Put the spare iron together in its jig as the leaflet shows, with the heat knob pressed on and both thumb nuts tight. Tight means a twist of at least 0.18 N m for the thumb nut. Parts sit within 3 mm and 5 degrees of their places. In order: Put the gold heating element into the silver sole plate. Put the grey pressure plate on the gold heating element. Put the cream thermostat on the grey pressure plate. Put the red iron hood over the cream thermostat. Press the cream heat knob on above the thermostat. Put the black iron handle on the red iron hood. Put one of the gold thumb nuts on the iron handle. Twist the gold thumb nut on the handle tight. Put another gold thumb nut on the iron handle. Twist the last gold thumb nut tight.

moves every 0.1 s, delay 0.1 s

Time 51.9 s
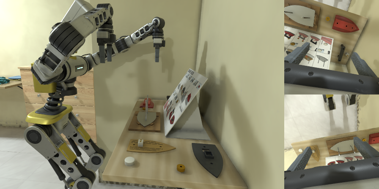C514 R457512456500600500506500600110e439491395 L522514519500600500507500600110e466490553

hold
R500497500 L500497500
R500490500e500491500 L500490500e500491499
R500482500e500482500 L500482500e500482501
R500478500e500478500 L500478500e500478500
R500479500e500479500 L500478500e500478499
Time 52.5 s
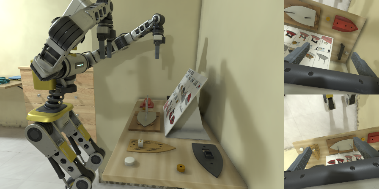C514 R457506456500600500506500600110e439487395 L522508519500600500506500600110e466486552

R500482500e500480499 L500481500e500480502
R500489500e500486499 L500488500e501487503
hold
hold
R500499500
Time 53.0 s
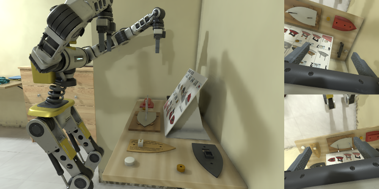C514 R457500456500600500506500600110e439478395 L522502519500600500507500600110e466478553

hold
hold
B500500499
B501500494
B503500486
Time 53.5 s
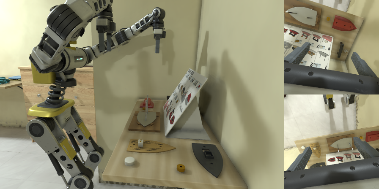C514 R457499456500600500507500600110e439478395 L522501519500600500507500600110e466478553

B504500478
B506500471
L500500499 B507500464
R500500499 B508500458
B510499451
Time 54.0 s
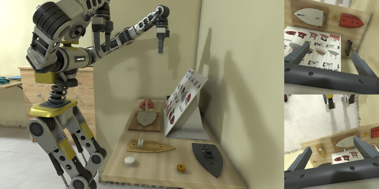C514 R455499448500600500517500598110e432478390 L526501503500600500518500598110e474478544

L500500499 B511499445
B512499440
B512499435
R499500500 B513499431
L499500499 B514499427
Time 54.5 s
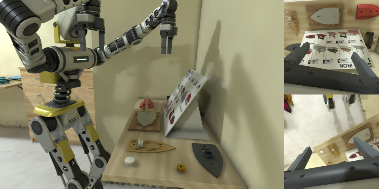C514 R448499432500600500539500592110e412478381 L530502469500600500540500592110e487478522

B515499424
B515499422
B515499420
B516499419
B516499419
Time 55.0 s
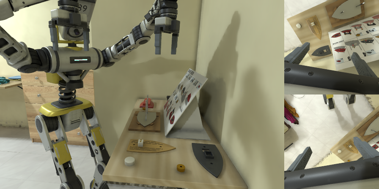C514 R433500414500600500565500576110e384478376 L522502425500600500565500576110e497478489

B516499420
B515499421
B515499422
B514499425
B514499429
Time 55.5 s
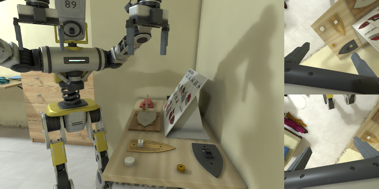C514 R413500401500600500585500552110e355478380 L501502384500600500585500552110e497478452

B513499433
B512499437
B511499442
B510500448
L501500500 B509500454
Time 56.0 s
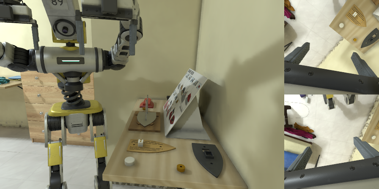C514 R394500396500600500595500530110e332478390 L476502358500600500595500530110e488478424

R501500500 B508500461
B506500468
B505500475
L501500501 B504500482
B502500489
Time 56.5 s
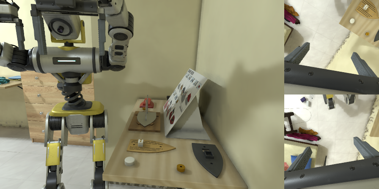C514 R385500394500600500598500517110e321478397 L461502346500600500598500517110e481478409

R501500500 L501500500 B502500496
L501499501 B510500500
B524500500
B538500500
B549500500
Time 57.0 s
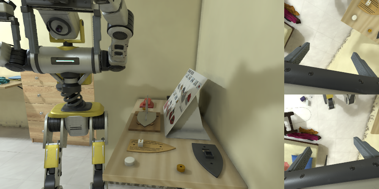C514 R385499388500600499599500516110e321478394 L461501339500600500599500516110e481478402

B556500499
B558500499
B555500500
B548500500
B538500499
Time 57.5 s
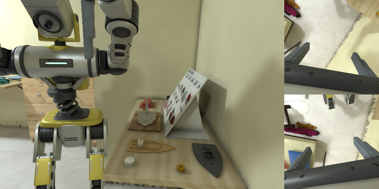C514 R390500357500600500599500516110e326478364 L466502308500600500599500516110e486478373

B525500500
B510500500
R500499502
hold
hold
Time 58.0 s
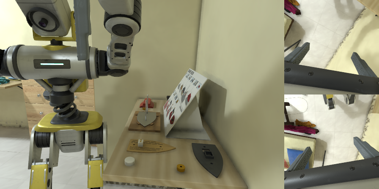C514 R391499349500600500599500516110e327478353 L467501300500600500599500516110e487478361

hold
hold
hold
B500500501
B500500506
B500500513
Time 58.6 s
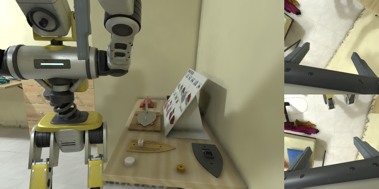C514 R391500349500600500599500516110e327478353 L467501300500600500599500516110e487478361

B500500521
B500500528
R501500500 L501500500 B500500535
B500500542
B501500548
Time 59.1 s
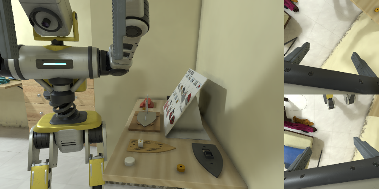C514 R399500347500600500597500525110e335478345 L478501305500600500597500525110e493478368

B501500554
B500500559
L501500501 B500500564
B500500568
B501500572
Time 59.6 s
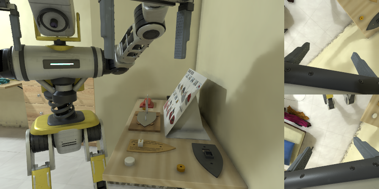C514 R417500345500600500589500545110e355478329 L504501321500600500589500545110e505478386

B501500575
R501500500 B500500577
B500500579
B501500581
B501500582
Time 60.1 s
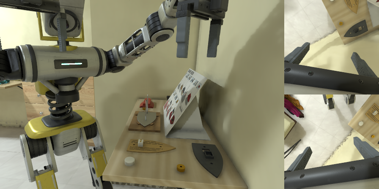C514 R443500349500600500572500569110e388478316 L532501351500600500572501569110e514478413

L500500500 B500500581
B500500580
B501500579
B501500577
B500500574
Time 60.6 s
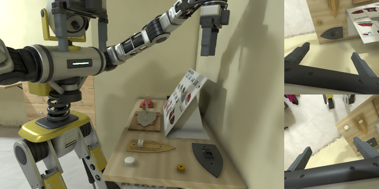C514 R467500360500600500547500588110e425478312 L551501391500600500547501588110e515478444

B500500570
B500500566
B501500561
B501500556
B500500551
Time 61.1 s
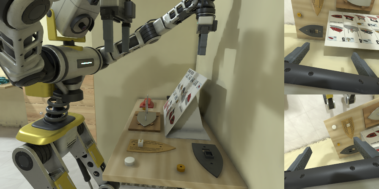C514 R484500376500600500522500598110e456478318 L557501427500600499522501597110e508478470

R499500499 B500500545
L499500499 B500500539
B500500532
B500500525
B501500517
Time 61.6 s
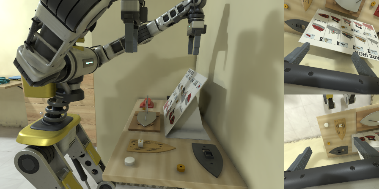C514 R492500387500600500506500600110e474478326 L556502450500600499506501600110e500478484

L500500499 B501500510
R500500499
hold
hold
hold
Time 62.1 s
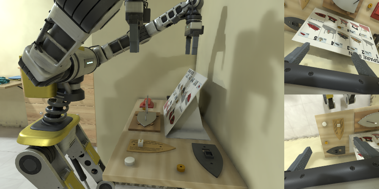C514 R493500390500600500502500600110e478478328 L555502455500600500502500600110e498478487

R501505501500500500460 L500502506500498500460
R501513503500500501460e497500498 L499505514500496499460e498498523
R503526506500501501460e493497495 L498510528499492498460e494496541
R504537508500502501475e496501495 L497515541499488497472e492501552
R503545509500502502500e504510497 L497519547499485497500e490508554
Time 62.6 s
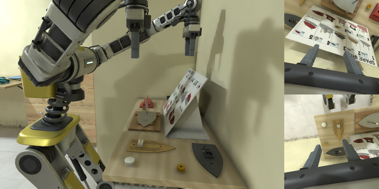C514 R494506391499600500503500600049e476478327 L554504462502600500495501600058e497477497

R503549510501502503500e509516499 L498521548499484497500e488511550
R504551510501503503500e512519501 L498522549499485497500
R505551510500503503500e514520503 L498523550500485497500
R506551510500502503500e514521504 L500523551500484496500
R507552509501502502500e515526505 L501523551500484496500
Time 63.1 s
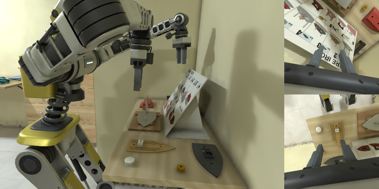C514 R496533396494600500508501600045e481486327 L552516489508600500467503594041e489483524

R508551510501502502500e516529506 L502523550501485497500
R508551510501502502500e515526510 L503523549501485497500
R508550509 L505525549501484497500
R506546507 L507527549501484496500
R504537504 L508529547502485496500
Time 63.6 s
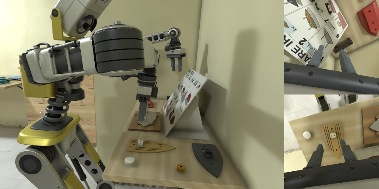C514 R500562402490599501511500599045e489501331 L553529517514599505440505580041e479491539

R502528501 L508530545502485497500
R500518500500500500500 L509533543502484497500
R499510499 L511536540503484496500
L512540536503485497500
L512542532502485497500
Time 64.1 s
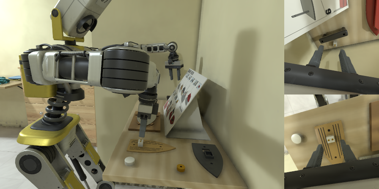C514 R501576403490599501511500599045e491508333 L557547542518597513419507559041e476499544

L511542527502486497500
R500500500 L510541522503488497500
L508534514502491498500
L506526508501495499500
L504516503
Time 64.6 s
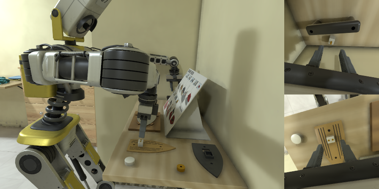C514 R501576403490599501511500599045e491508333 L562569556518596522408508537041e481508541

L502509501
hold
hold
hold
hold
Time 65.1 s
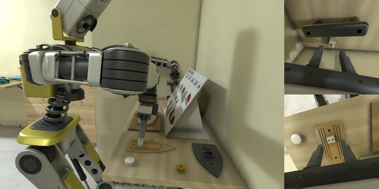C514 R501576403490599501511500599045e491508333 L563574557518596522407509536041e482510539

R500504500
R500508499
R501514499
R501518498500499500500
R499517499
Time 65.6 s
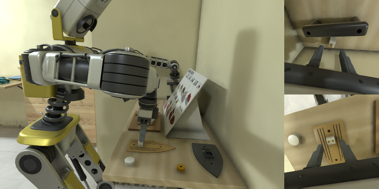C514 R501581402489599501511500599045e491510333 L563574557518596523407509536041e482510539

R499514501
R499510501
R499506500
hold
hold
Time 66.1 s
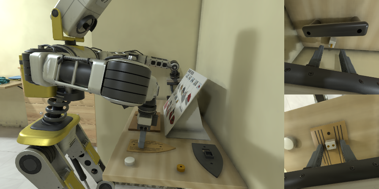C514 R500587402490599501510500599045e492514334 L563574557518596523407509536041e482510539

hold
R500500500500500500460
R500500500500500500460
R500500500500500500467
hold
R500498501
R501493501500501500500
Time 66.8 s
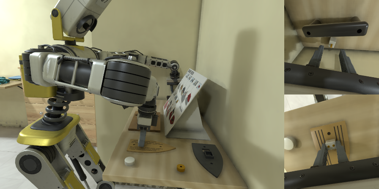C514 R500587402490599501510500599023e492514334 L563574557518596523407509536041e482510539

R502483503500505500500
R502471508500511500500e502483503 Le500501500
R503461516500517500500e505477509
R504455526500524500500
R504454533499528500500
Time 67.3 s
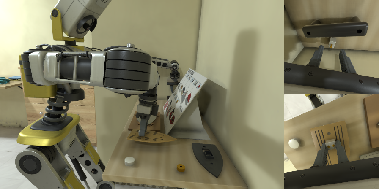C514 R501575407490599503526500597023e493507335 L563574557518596523407509536041e482511539

R505457539500529500500
R505462544500530500500 L500501500
R504466547500530500500
R504473550500530499500
R505480552501530499500
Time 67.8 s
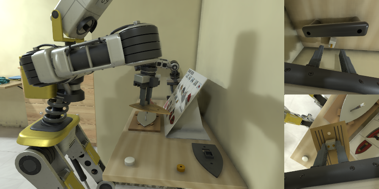C514 R503552429493600507574501568023e499495353 L563574557518596523407509536041e482511539

R506486554501529500500e504484550
R507493556500529500500
R507500554500529499500
R507507549501527499500
R506512540501522499500
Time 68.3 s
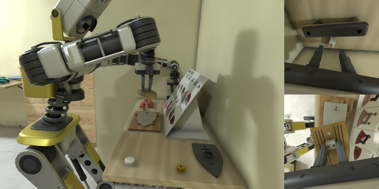C514 R505546459498600509598501518023e499488382 L563574557518596523407509536041e482511539

R504514529501516499500
R503512517500511500500
R502509508500506500500
R501505503
R501505500
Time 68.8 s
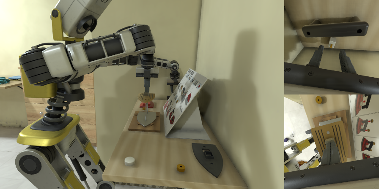C514 R507551473501600510599500489000e497490397 L563574557518596523407509536041e482511539

hold
hold
L495494496499499500540
L488486491498499501540
L480480486495499503540
L475477482492499504532
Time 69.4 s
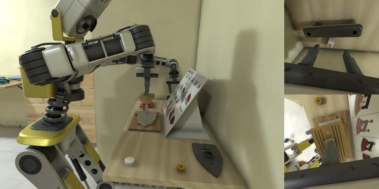C514 R507551473501600510599500489000e497490397 L560571554517596521407509535077e480509542

L473479480488498505500
L473483480485497506500
L474486480484497507500
L475487479484498508500
L476489479483498507500
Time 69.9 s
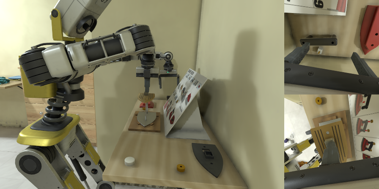C514 R507551473501600510599500489000e497491397 L546560543509600499405508530109e470506549

L477491479483497507500
L478493479483497507500
L479493479483497507500
L479494480483498506500
L480494479482498506500
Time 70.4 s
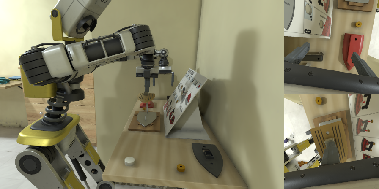C514 R507551473501600510599500489000e497490397 L534555531498595468403506523109e463507552

L480494478482498506500
L481495478483497505500
L481497478483497505500
L481498478483498505500
L482499478483498504500
